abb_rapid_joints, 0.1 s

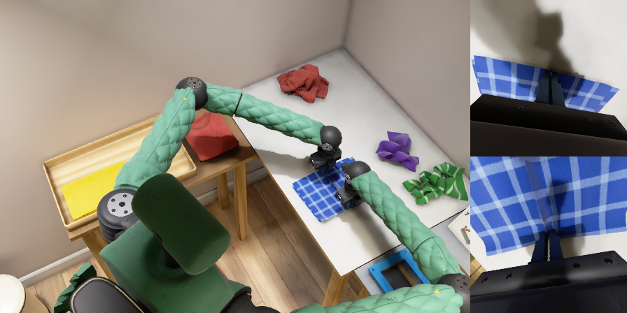R joints 78 36 -97 101 77 -78 -3, 750 -91 14, 0 0 -100, 94 -34 0, 6. L joints 82 30 -101 92 -98 75 -47, 806 67 15, 0 0 -100, 94 -34 0, 3. Torso joints 688. Base. Camera -155 -438 1620, 40 41 -82, 68 -74 -4
T_ROB_R: MoveAbsJ [78.1,35.7,-96.9,101.4,76.9,-78.0,-2.7], vmax, fine, tool0;
T_ROB_R: g_MoveTo 5.9;
T_ROB_L: MoveAbsJ [82.0,30.2,-101.1,92.1,-97.9,74.9,-46.5], vmax, fine, tool0;
T_ROB_L: g_MoveTo 2.6;
Set_torso [687.5];
Set_base [0.0,0.0,0.0];

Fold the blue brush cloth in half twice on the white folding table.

T_ROB_R: MoveAbsJ [77.9,35.8,-97.0,101.4,76.9,-77.9,-2.7], vmax, fine, tool0;
T_ROB_R: g_MoveTo 9.9;
T_ROB_L: MoveAbsJ [81.9,30.2,-101.2,92.0,-97.9,74.9,-46.6], vmax, fine, tool0;
T_ROB_L: g_MoveTo 16.6;
